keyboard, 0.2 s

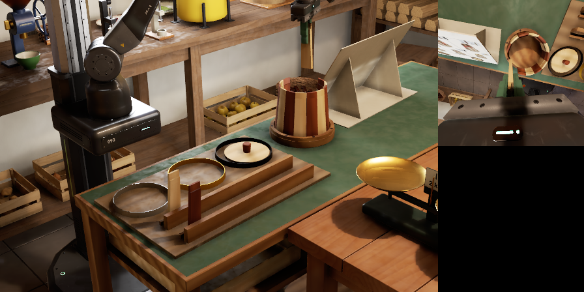R 248 630 1975, 4 100 6, -53 7 -84, 9. Base. Camera 936, -2 45 89, 100 4 0

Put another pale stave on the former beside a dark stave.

> d16 f38 w15 e3 x9
